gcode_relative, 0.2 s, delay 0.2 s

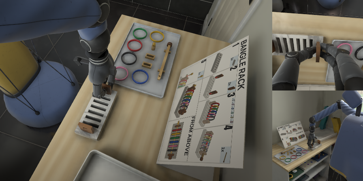R 693 -158 57, 0 2 -100, -5 100 2, 3, tips 0 -13 175, 15 13 177, -15 13 178. Base. Camera 900 -469 678, -13 48 -86, 93 36 6

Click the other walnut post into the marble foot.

G91 G1 X0.0 Y0.1 Z-0.9 A0.0 B0.0 C0.0 S0.0
